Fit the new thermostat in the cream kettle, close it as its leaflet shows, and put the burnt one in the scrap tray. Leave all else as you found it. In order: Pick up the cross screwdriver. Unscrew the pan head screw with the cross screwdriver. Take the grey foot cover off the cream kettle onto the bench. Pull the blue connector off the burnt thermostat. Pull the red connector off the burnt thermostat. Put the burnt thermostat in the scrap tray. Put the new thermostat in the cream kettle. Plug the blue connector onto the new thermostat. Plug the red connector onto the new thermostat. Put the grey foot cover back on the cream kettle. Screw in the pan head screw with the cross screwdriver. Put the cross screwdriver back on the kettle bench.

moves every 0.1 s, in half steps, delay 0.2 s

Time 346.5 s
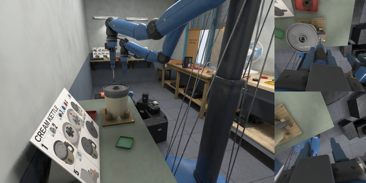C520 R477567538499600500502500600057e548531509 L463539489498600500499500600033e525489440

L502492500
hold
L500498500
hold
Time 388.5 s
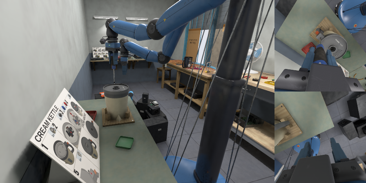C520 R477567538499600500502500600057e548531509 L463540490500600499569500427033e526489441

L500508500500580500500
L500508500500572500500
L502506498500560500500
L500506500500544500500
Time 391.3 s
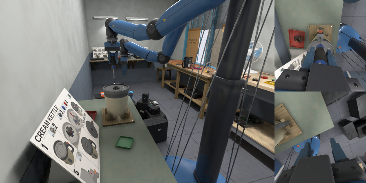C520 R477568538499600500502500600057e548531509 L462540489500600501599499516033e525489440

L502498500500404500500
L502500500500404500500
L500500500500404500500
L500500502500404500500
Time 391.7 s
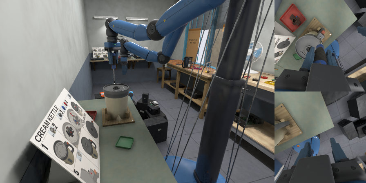C520 R477568538499600500502500600057e548531509 L463539489500600501562500578033e526490440

L502498502500404500500
L500498502500402500500
L500498500500402500500
L500498498502404500500
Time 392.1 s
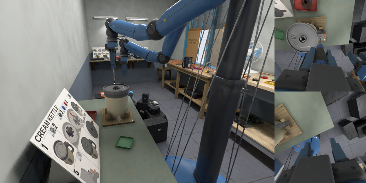C520 R477568538499600500502500600057e548531509 L463540489499600500494500600033e526490440

L500500496502404500500
L500500498500404500500
L502498500500406500500
L500498500500418500500
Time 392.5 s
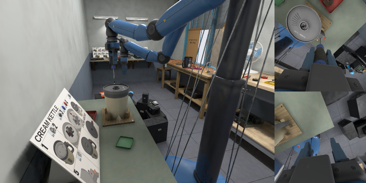C520 R477568538499600500502500600057e548531509 L464540489500600500428499570033e526490440

L500498500500432500500
L500498500500448500500
L500500500500464500500
L500500500500480500500
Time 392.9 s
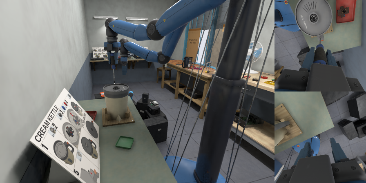C520 R477568538499600500502500600057e548531509 L464539489499600500402499519033e526490440

L502500500
L502502500
L502504502
L500506502
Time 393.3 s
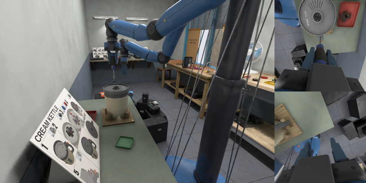C520 R477568538499600500502500600057e548531509 L464540489500600500400500506033e526490440

L502506502
hold
hold
L500506500
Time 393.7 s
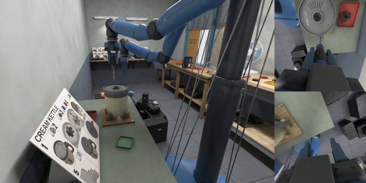C520 R477567538499600500502500600057e548531509 L464540489499600499400499506033e526490440

hold
L502506500500502500500
L502506502500514500500
L502506502500528500500
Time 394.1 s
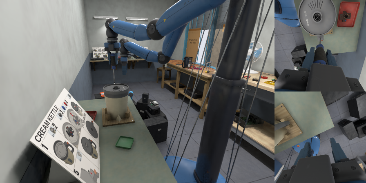C520 R477568538499600500502500600057e548531509 L464540489499600499400499506033e526490440

L500508498502546498500
L500508498502560498500
L500506500500572498500
L502508500500582500500
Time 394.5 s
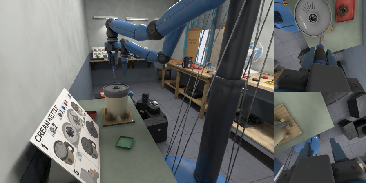C520 R477567538499600500502500600057e548531509 L464540489499600500405499532033e526490440

L502508500500586500500
L500508500500584498500
L500506500500584498500
L500508500500586498500
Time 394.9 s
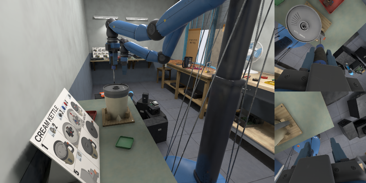C520 R477567538499600500502500600057e548531509 L464540489499600500440499580033e526490440

L502508500500586500500
L504508500500584500500
L500506500500586498500
L500506500500586498500
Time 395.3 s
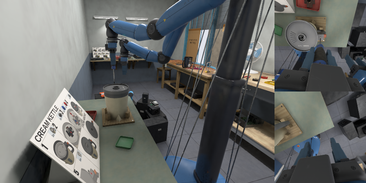C520 R477567538499600500502500600057e548531509 L463540489499600500499500600033e526489440

L500508500500586498500
L500508500500586498500
L500508500500584498500
L504506500500584500500
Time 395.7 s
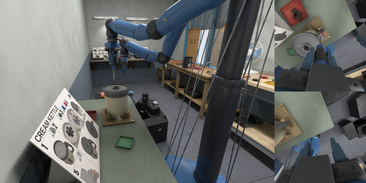C520 R477567538499600500502500600057e548531509 L463540489500600500560500580033e525489440

L504506500500586500500
L500508500500586498500
L500506500500586498500
L500506500500586498500
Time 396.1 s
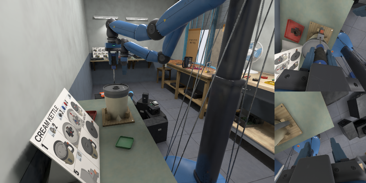C520 R477567538499600500502500600057e548531509 L463540490500600500596500529033e526490441

L500508498502586498500
L500506498502584498500
L502506498500584500500
L502508500500586500500
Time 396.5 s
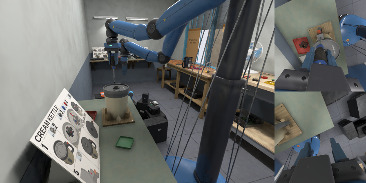C520 R477567538499600500502500600057e548531509 L462540490500600500594500466033e525489440

L502508500500586500500
L502506500500586500500
L500506500500584498500
L500508500500578498500
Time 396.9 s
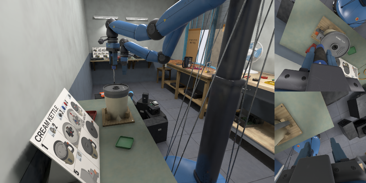C520 R477567538499600500502500600057e548531509 L463540490500600500555500417033e526490440

L500508500500572498500
L502508500500558500500
L502508500500542500500
L502508500500526500500
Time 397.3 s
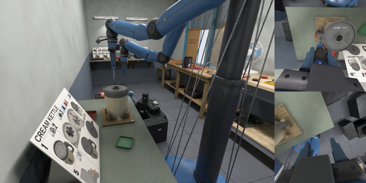C520 R477567538499600500502500600057e548531509 L463540490500600499502499400033e525489441

hold
hold
L502502498
L502498498
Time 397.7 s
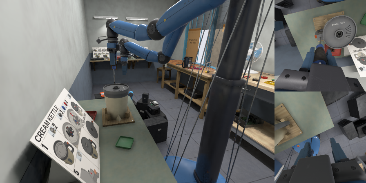C520 R477567538499600500502500600057e548531509 L464541491499600499487499401033e526490441

L500496498502500498500
L498492496502498498500
L498492498500486498500
L502496498500472500500
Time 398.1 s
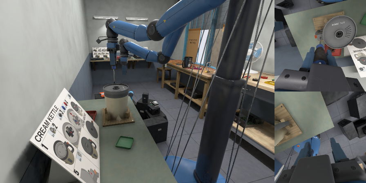C520 R477568538499600500502500600057e548531509 L463540490500600500487500401033e526490440

L502498500500456500500
L502500500500440500500
L500498500500424500500
L500500500500412500500
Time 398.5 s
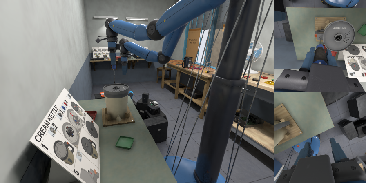C520 R477567538499600500502500600057e548531509 L463540490501600500514500401033e526490440

L500500500500406500500
L502500500500404500500
L502498500500404500500
L502498500500404500500
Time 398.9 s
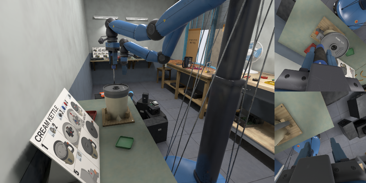C520 R477568538499600500502500600057e548531509 L463540490501600500573500431033e526490440

L502500500500404500500
L500502500500404498500
L498500500500404498500
L502498500500404500500
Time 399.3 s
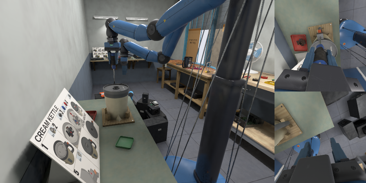C520 R477568538499600500502500600057e548531509 L463540489500600501600500498033e526490440

L502498500500402500500
L502500500500404500500
L500498500500404500500
L500498500500404500500
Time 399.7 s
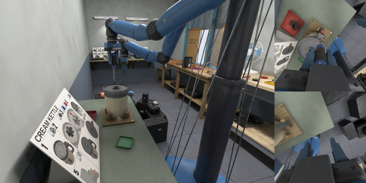C520 R477568538499600500502500600057e548531509 L463540489500600501576499566033e526490440

L500498500500404500500
L500498500500404500500
L500498500500402500500
L500498500500404500500
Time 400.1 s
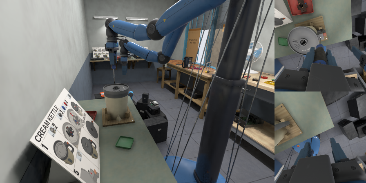C520 R477568538499600500502500600057e548531509 L463540489500600501512499599033e526490440

L500498500500404500500
L500498500500404500500
L500498500500404500500
L500500500500406500500
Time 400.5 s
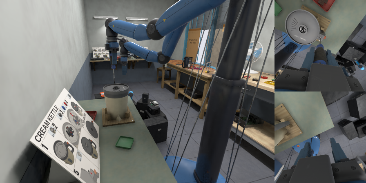C520 R477568538499600500502500600057e548531509 L463540489500600500442500582033e525489440

L500500500500416500500
L500498500500430500500
L504498500500448502500
L504500500500464502500
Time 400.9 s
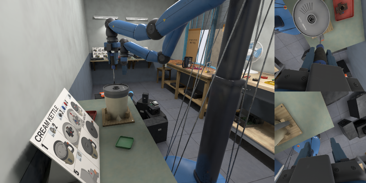C520 R477568538499600500502500600057e548531509 L464540489500600500404500529033e525489440

L502502500500482500500
L500502498
L500502498
L500504500500500500500
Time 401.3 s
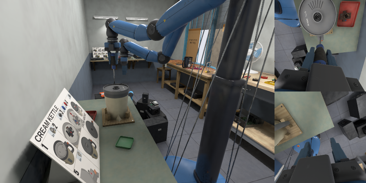C520 R477568538499600500502500600057e548531509 L464540489499600500400499506033e526490440

L500504500
L500506500
hold
hold
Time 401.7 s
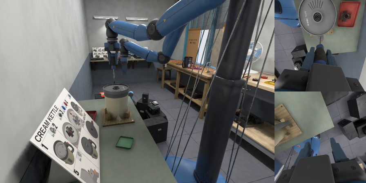C520 R477567538499600500502500600057e548531509 L464540489499600500400499506033e526490440

L502508500500502500500
L502508500500514500500
L502508498500528500500
L502508498500544500500
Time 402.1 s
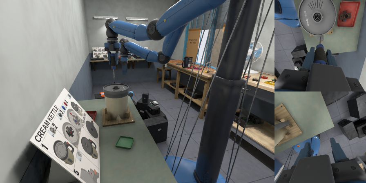C520 R477567538499600500502500600057e548531509 L464541489499600500400499508033e526490440

L498508500500560498500
L498510500500572498500
L502510500500580500500
L502510498500584500500
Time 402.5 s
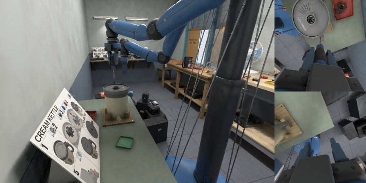C520 R477567538499600500502500600057e548531509 L464541489499600500410500544033e526490440

L502510498500586500500
L498510498500586498500
L500510502498586498500
L502510502498586500500
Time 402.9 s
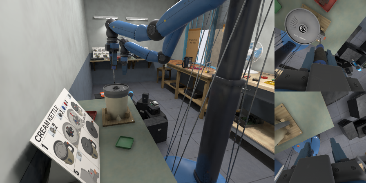C520 R477567538499600500502500600057e548531509 L464541489499600501453499588033e526490440

L502510500500584500500
L500510498500584498500
L500508496500586498500
L502510498500586500500
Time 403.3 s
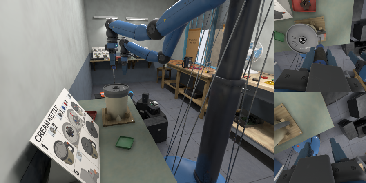C520 R477567538499600500502500600057e548531509 L463541489499600501515499599033e526490440

L502510500500586500500
L502510500498584500500
L502510500498586500500
L502510498500586500500
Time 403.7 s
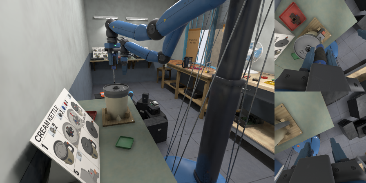C520 R477567538499600500502500600057e548531509 L463541489500600501571500570033e526490440

L500510498500584498500
L500510498500576498500
L502510498500566500500
L502510500498556500500
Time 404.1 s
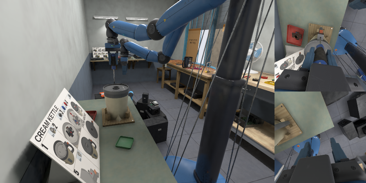C520 R477567538499600500502500600057e548531509 L463541489500600501599500515033e526490440

L502510500498546500500
L498510498500534498500
L498510498500524498500
L502510498500520500500
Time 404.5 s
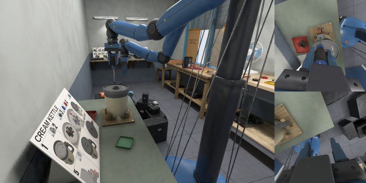C520 R477567538499600500502500600057e548531509 L463541490500600500597500476033e526490440

L502510500498520500500
L502510500498520500500
L502510498500520500500
L502510498500520500500
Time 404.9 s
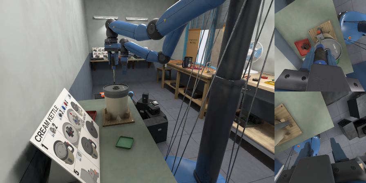C520 R477567538499600500502500600057e548531509 L463541490500600500592500462033e525489440

L498510498500520498500
L498510498500520498500
L502510500498518500500
L502510500498518500500
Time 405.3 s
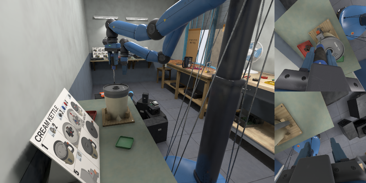C520 R477567538499600500502500600057e548531509 L463541490501600501586500449033e526490440

L502510498500520500500
L502510498500520500500
L502510498500520500500
L498510498500520498500
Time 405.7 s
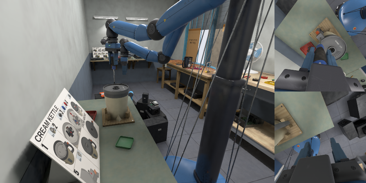C520 R477567538499600500502500600057e548531509 L463541490500600500578500437033e526490440

L498510498500520498500
L502510500498520500500
L500510500498520500500
L500510498500520500500
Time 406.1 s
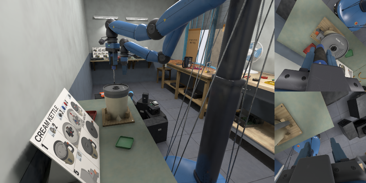C520 R477567538499600500502500600057e548531509 L463541490501600500568500426033e525489440

L502510498500518500500
L502510498500518500500
L502510498500520500500
L498510498500520498500
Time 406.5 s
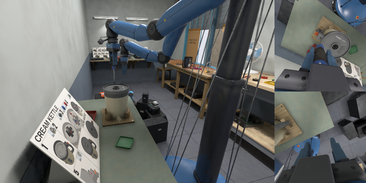C520 R477567538499600500502500600057e548531509 L463541490500600500557500418033e526490440

L498510500498520498500
L500510500498520500500
L500510498500520500500
L500510498500520500500
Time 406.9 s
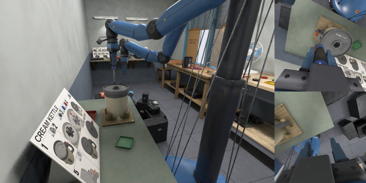C520 R477567538499600500502500600057e548531509 L463541490501600500544500410033e525489440

L500510498500520500500
L500510498500520500500
L502510500498518500500
L500510500498518500500
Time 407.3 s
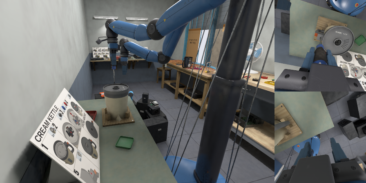C520 R477567538499600500502500600057e548531509 L463541490500600500530500405033e525490440

L500510498500520500500
L502510498500520500500
L500510498500520500500
L500510498500520500500
